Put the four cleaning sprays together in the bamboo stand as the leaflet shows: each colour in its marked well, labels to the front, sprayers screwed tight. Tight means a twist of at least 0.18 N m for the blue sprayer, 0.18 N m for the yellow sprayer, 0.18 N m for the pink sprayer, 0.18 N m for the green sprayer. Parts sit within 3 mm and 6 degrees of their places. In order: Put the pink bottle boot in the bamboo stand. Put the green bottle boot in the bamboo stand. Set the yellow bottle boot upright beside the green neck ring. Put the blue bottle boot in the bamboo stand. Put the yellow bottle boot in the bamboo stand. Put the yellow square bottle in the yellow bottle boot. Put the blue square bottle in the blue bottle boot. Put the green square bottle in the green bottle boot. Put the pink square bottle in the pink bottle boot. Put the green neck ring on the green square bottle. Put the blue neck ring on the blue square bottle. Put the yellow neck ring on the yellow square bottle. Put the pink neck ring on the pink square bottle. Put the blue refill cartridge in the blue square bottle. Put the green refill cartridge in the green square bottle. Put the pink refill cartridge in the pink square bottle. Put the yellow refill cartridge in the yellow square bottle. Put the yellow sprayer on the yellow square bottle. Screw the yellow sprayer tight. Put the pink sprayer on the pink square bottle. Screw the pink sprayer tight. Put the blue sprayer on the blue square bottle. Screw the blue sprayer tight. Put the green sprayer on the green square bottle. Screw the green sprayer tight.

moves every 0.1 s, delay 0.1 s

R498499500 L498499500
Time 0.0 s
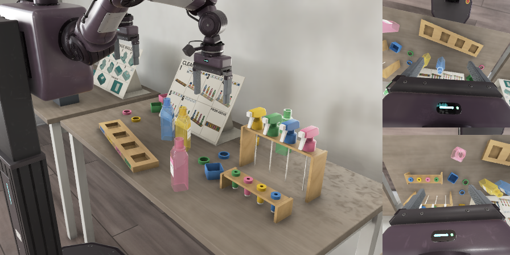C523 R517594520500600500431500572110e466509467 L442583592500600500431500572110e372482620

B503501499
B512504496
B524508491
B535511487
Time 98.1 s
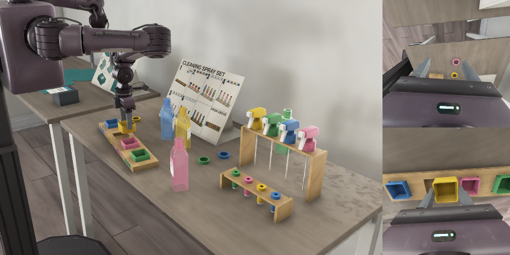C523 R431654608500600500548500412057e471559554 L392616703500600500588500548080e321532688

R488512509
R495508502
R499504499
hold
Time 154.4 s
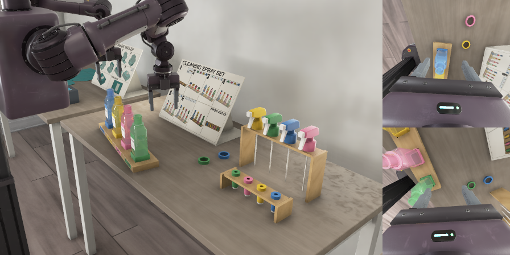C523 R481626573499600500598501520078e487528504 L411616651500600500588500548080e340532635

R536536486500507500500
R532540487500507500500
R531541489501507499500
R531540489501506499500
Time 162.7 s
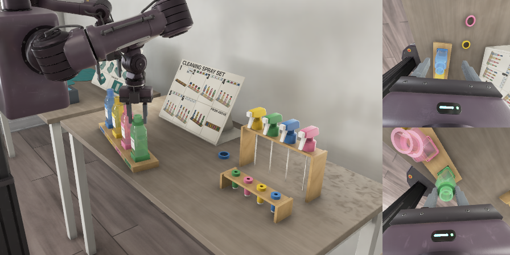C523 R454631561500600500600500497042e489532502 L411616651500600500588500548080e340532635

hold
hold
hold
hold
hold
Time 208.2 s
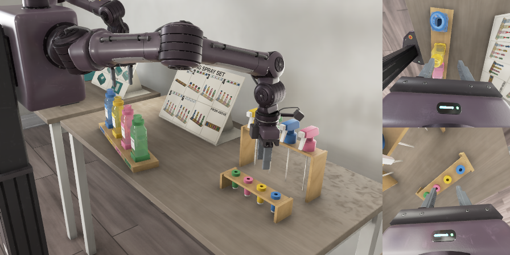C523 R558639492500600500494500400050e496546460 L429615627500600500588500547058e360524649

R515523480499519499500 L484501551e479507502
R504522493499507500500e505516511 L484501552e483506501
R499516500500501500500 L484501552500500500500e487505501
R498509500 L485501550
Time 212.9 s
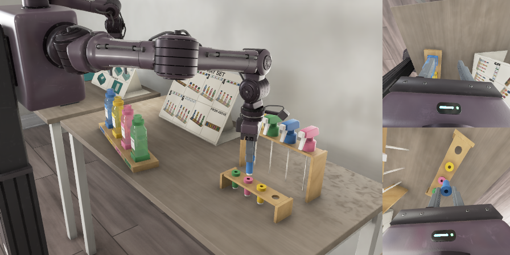C523 R541636506500600500471500404027e493547454 L418616667500600499588500547058e348529650

R475502523
R486501513
hold
hold
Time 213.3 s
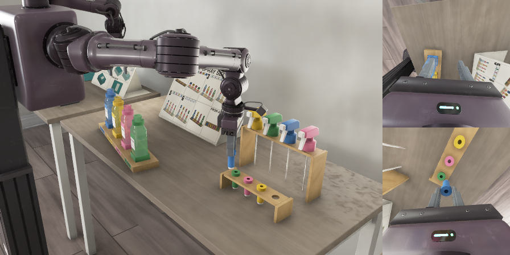C523 R533637514500600500470500404027e494547455 L418616667500600499588500547058e348529650

hold
hold
hold
hold
R499500499
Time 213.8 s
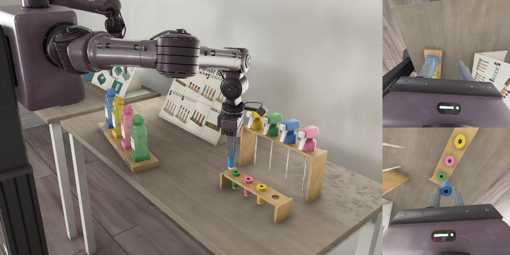C523 R533637514500600500471500404027e494547455 L418616667500600499588500547058e348529650

hold
hold
hold
B500503500
R499499500 B500513500
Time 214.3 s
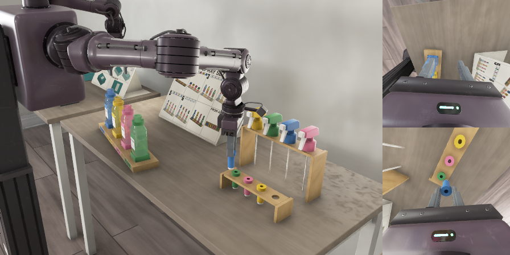C523 R533638514500600500471500404027e493547456 L418616667500600499588500547058e347529651

B500527500
B499539500
B499548500
B499554500
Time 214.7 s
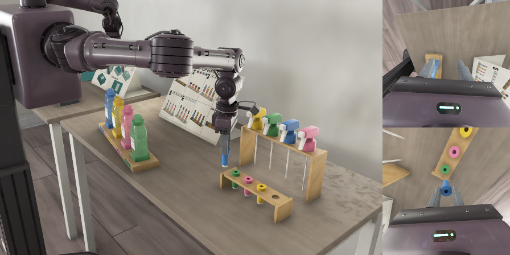C523 R527638521499600500470500404027e487547463 L412616675499600500588501547058e341529659

B500555500
R500500498500500500500 B500551500
R501501497 B499545500
B499536500
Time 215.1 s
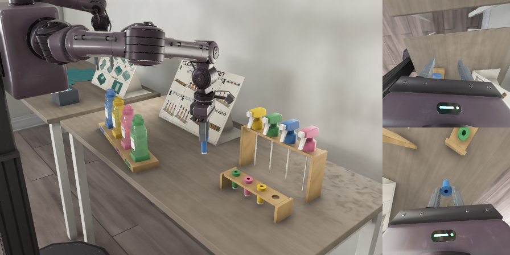C523 R511637541500600500471500404027e472547482 L395616694500600499588500547058e326529677

B500523500
B500510500
hold
hold
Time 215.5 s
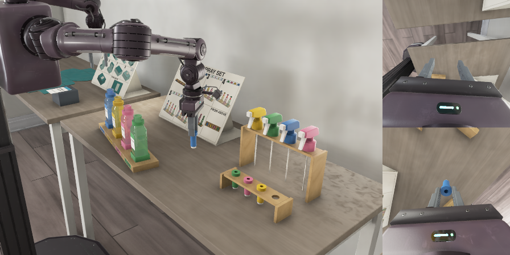C523 R503637550500600499471500404027e465547490 L388616703500600499588500547058e319529686

hold
L497500501500500500500
hold
R498498501
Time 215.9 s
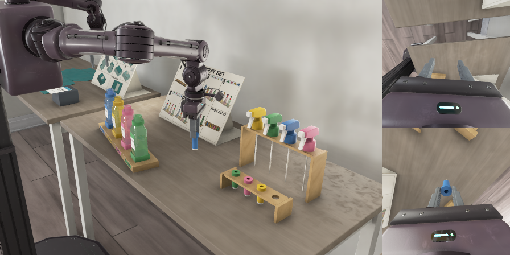C523 R504638549500600500471500404027e465547490 L389616702500600500588501547058e319529685

hold
hold
hold
R489494509
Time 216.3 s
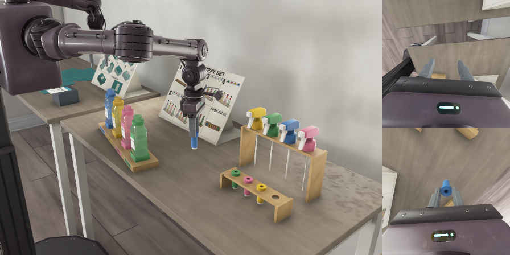C523 R504637549500600500471500404027e465547490 L389616702500600500588501547058e319529685

R478488520
R471483528
R466481533e507486516
R464480535e508479522
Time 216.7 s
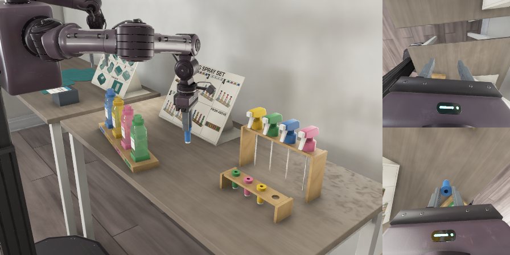C523 R494632559500600500471500404027e466544494 L389616702500600500588501547058e319529685

R464480534e508479526
R464481533e507477529
R464481533e505476530
R465481534e503475533
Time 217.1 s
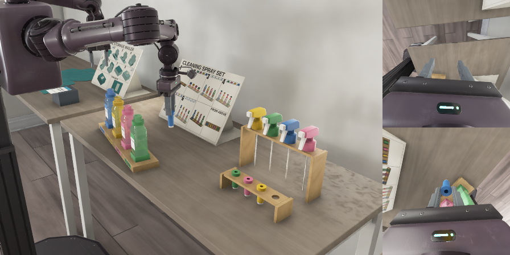C523 R478624574500600500471500404027e469534505 L389616702500600500588501547058e319529686

R465481534e502477535
R464480534e501480536
R464481534e497477537
R465481533e494478538
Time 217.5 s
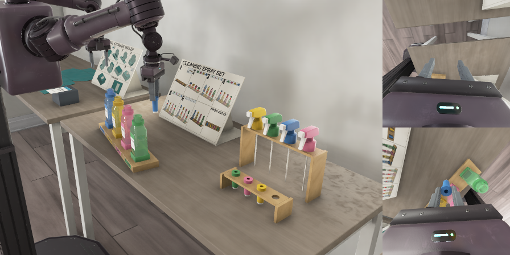C523 R463615590500600500471500404027e469523521 L389616702500600500588501547058e319529686

R465481533e493484538
R464484534e490483540
R464488534e486481541
R464493535e485488543
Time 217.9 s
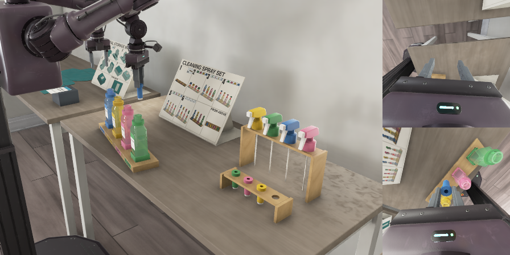C523 R449609603500600499471499404027e465517534 L388616702500600499588501547058e319529685

R463497536e486496544
R463499535e485500543
R463500535e482502543
R463500535e479503542
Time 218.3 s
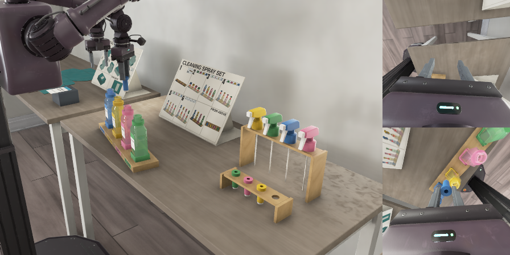C523 R432607619500600499471499404027e458513553 L388616703500600499588501547058e319529685

R464501533e477504539
R470502527
R477503520
R487503512
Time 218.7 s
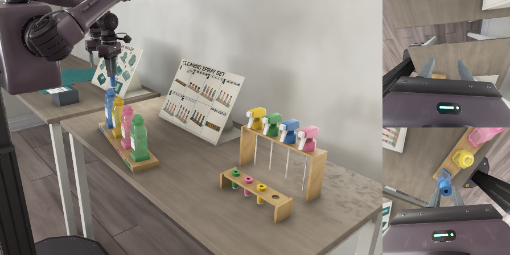C523 R417608634500600499471499404027e448515570 L388616703500600499588501547058e319529686

R495503504501501500500
R499501500
hold
hold
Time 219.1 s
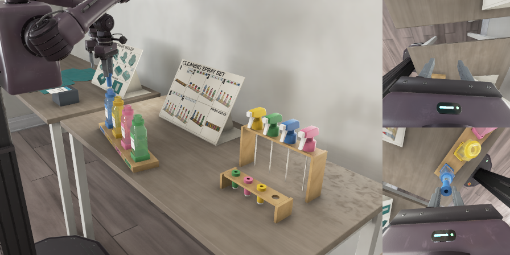C523 R413609638500600500470500405027e446516574 L389616702500600499588501547058e319529685

hold
hold
hold
hold
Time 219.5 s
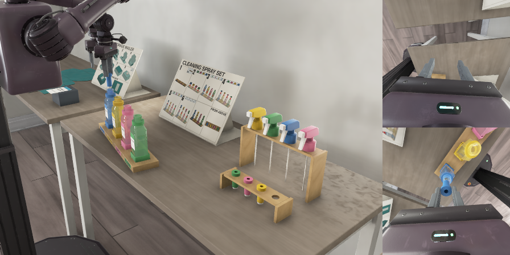C523 R413609638500600500470500405027e446516574 L388616702500600499588501547058e319529685

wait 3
R500501496
R501503494
R501505495
R500509497
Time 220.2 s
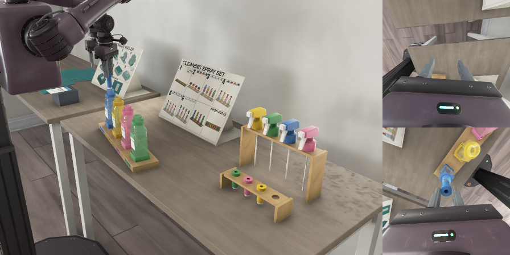C523 R414610637500600500470500405027e446516574 L388616703500600499588501547058e319529685

R499515499
R499520499
R500522498
R500521498
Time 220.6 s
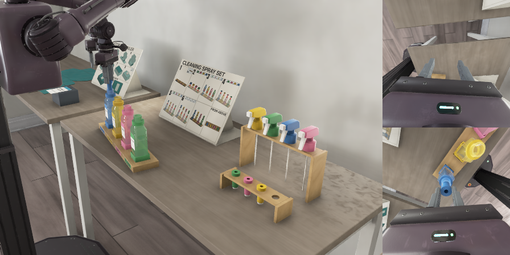C523 R413618637500600500470500405027e447520576 L388616703500600499588501547058e319529685

R500514498
R500507498
hold
hold
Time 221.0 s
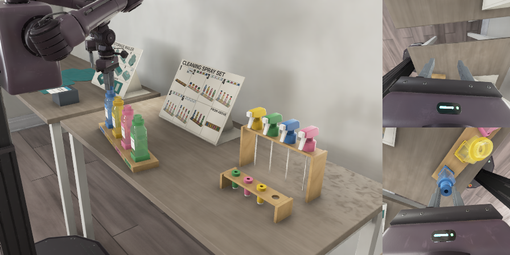C523 R414623637500600500470500405027e448524577 L388616702500600499588501547058e319529685

R500499499
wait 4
R500499497
hold
hold
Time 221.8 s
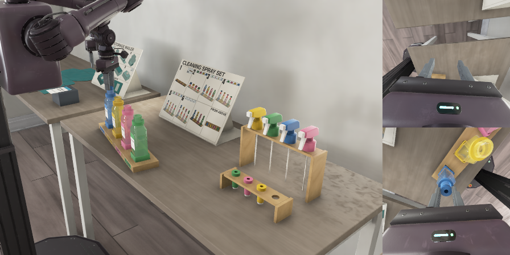C523 R414623637500600500470500405027e448524577 L388616703500600499588501547058e319529685

hold
R500500499500500500523
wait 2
R500499498
hold
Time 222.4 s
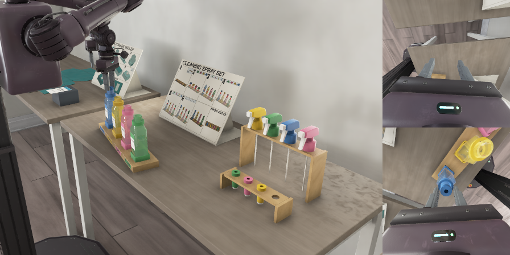C523 R414623637500600500470500405050e448524577 L388616703500600499588501547058e319529685

hold
R500494498
R500483498e497489496
R506479494
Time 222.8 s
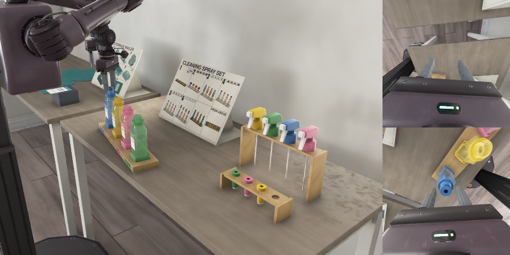C523 R414621637500600500470500405050e448522576 L388616703500600499588501547058e319529685

R517482486
R527488480
R533494476
R535499475500499500500
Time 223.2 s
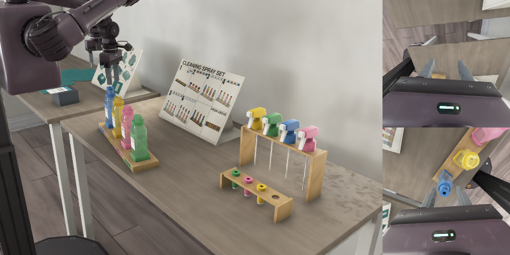C523 R422615631500600500470500405050e454518566 L388616702500600499588500547058e319529685

R535503475e515498474
R530507478
R522511483
R513510490
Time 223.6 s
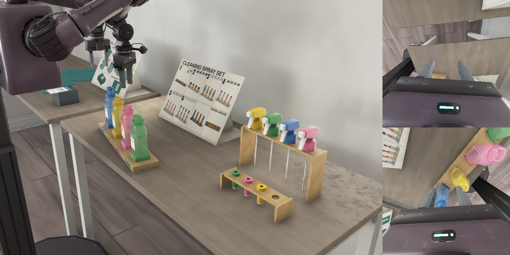C523 R436616622500600500471500404050e459518557 L389616702500600499588501547058e319529685

R505505495
hold
hold
hold
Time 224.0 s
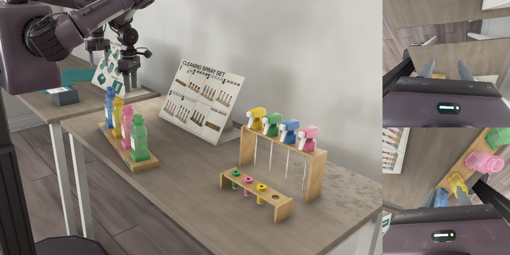C523 R439619620500600500471500404050e461519555 L388616703500600499588501547058e319529685

B499497500
B497488500
B494475500
B491463501
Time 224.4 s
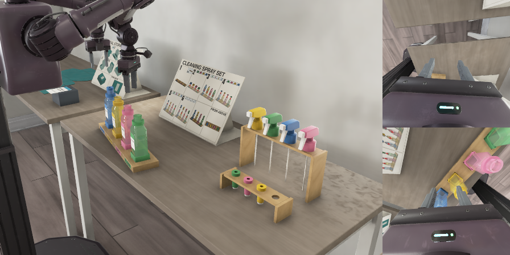C523 R440619619500600500471500404050e462519552 L389616701500600499588501547058e320529683

B488453500
B486446500
B485442500
B485442501
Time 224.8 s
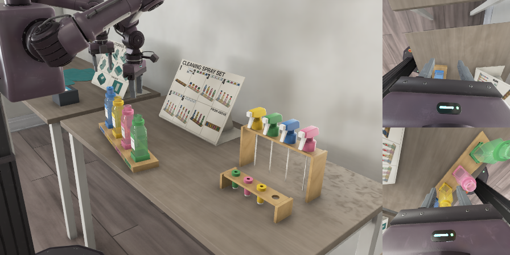C523 R450619596500600500471500404050e474519527 L400615678500600500588500547058e331529658

B487446501
B488451500
B490460500
B493471500
